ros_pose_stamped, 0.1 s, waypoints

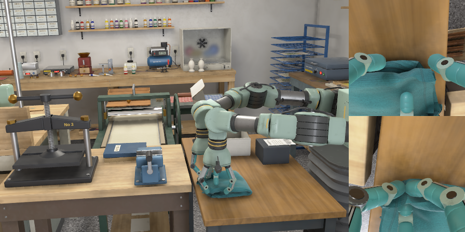R 640 -40 23, 0 15 -99, -96 27 4, 3, tips 0 -11 145, 8 2 144, -9 4 144. L 625 93 44, 1 -7 -100, 93 36 -2, 56, tips 0 36 147, 31 -18 146, -31 -18 147. Base. Camera 847 1242 622, -7 -96 -27, -100 9 -3
right_pose: {position: {x: 0.6397, y: -0.0403, z: 0.0229}, orientation: {x: -0.603, y: 0.794, z: 0.059, w: 0.047}}
right_gripper: {position: 0.0032}
right_thumb: {thumb_x: 0.0000, thumb_y: -0.0109, thumb_z: 0.1451}
right_index: {index_x: 0.0076, index_y: 0.0019, index_z: 0.1443}
right_middle: {middle_x: -0.0093, middle_y: 0.0035, middle_z: 0.1441}
left_pose: {position: {x: 0.6246, y: 0.0931, z: 0.0441}, orientation: {x: 0.566, y: 0.824, z: -0.028, w: 0.023}}
left_gripper: {position: 0.0563}
left_thumb: {thumb_x: 0.0000, thumb_y: 0.0362, thumb_z: 0.1469}
left_index: {index_x: 0.0312, index_y: -0.0181, index_z: 0.1465}
left_middle: {middle_x: -0.0313, middle_y: -0.0181, middle_z: 0.1466}
base: {forward: 0.0000, left: 0.0000, turn_left: 0.000}

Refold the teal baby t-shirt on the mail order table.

right_pose: {position: {x: 0.6398, y: -0.0403, z: 0.0228}, orientation: {x: -0.602, y: 0.795, z: 0.063, w: 0.040}}
right_gripper: {position: 0.0000}
right_thumb: {thumb_x: 0.0000, thumb_y: -0.0033, thumb_z: 0.1405}
right_index: {index_x: -0.0028, index_y: -0.0012, index_z: 0.1375}
right_middle: {middle_x: 0.0019, middle_y: -0.0006, middle_z: 0.1381}
left_pose: {position: {x: 0.6239, y: 0.0929, z: 0.0328}, orientation: {x: 0.568, y: 0.822, z: -0.032, w: 0.024}}
left_gripper: {position: 0.0564}
left_thumb: {thumb_x: 0.0000, thumb_y: 0.0363, thumb_z: 0.1469}
left_index: {index_x: 0.0313, index_y: -0.0182, index_z: 0.1464}
left_middle: {middle_x: -0.0314, middle_y: -0.0182, middle_z: 0.1466}
base: {forward: -0.0004, left: 0.0001, turn_left: 0.000}
